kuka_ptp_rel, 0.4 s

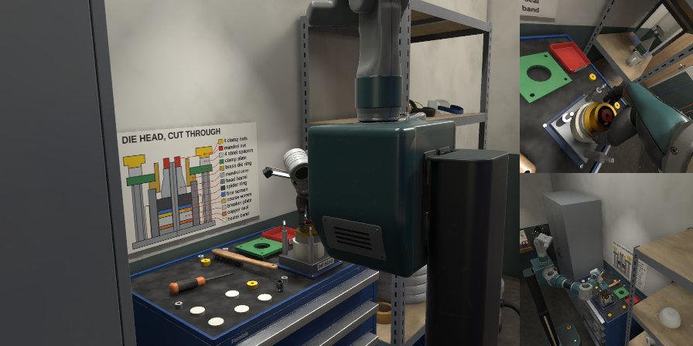R joints 100 67 -112 120 56 -99 126, 464 -335 135, 0 -1 -100, 31 -95 1, 65, tips 15 6 124, 24 86 126, 6 86 125, -10 41 63, -22 40 56. Torso joints 848. Base. Camera -296 634 496, 69 -70 -16, -72 -70 -4

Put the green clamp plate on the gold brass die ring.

PTP_REL {A1 1.78, A2 0.65, A3 1.50, A4 0.54, A5 1.63, A6 -1.92, A7 -1.65}
GRIP(64.8)
SET_ring({ring_x 0.1, ring_y -0.1, ring_z 2.1})
SET_little({little_x 0.3, little_y 0.4, little_z 1.5})
